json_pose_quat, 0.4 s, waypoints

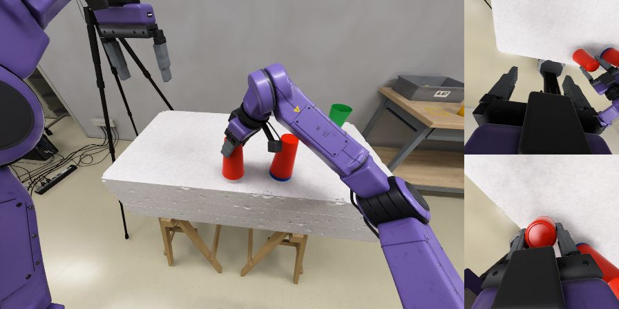R 513 51 1168, 24 34 -91, 82 -57 0, 57. L 526 262 1357, 0 0 -100, 0 -100 0, 94. Camera 134 10 1478, 74 9 -67, 12 -99 0
{"right": {"position": [0.513, 0.051, 1.168], "rotation": [0.099, -0.866, -0.451, -0.192], "gripper": 0.057}, "left": {"position": [0.526, 0.262, 1.357], "rotation": [0.000, -1.000, 0.000, 0.000], "gripper": 0.094}}

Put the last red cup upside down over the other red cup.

{"right": {"position": [0.520, 0.013, 1.300], "gripper": 0.055}, "left": {"position": [0.525, 0.262, 1.357]}}
